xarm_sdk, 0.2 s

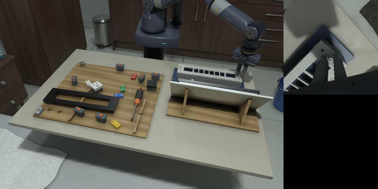R 496 480 66, 0 0 -100, 57 82 0, 14. Base. Camera 1483 125 715, -76 -10 -64, -14 99 0
arm.set_servo_cartesian([496.4, 479.8, 66.4, -180.0, -0.1, 145.3])
arm.set_gripper_position(106)
base.move(0.0, 0.0, 0.0)

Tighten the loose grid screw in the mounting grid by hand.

arm.set_servo_cartesian([496.2, 480.2, 66.3, -180.2, 0.0, 175.4])
base.move(0.0, -0.1, 0.0)
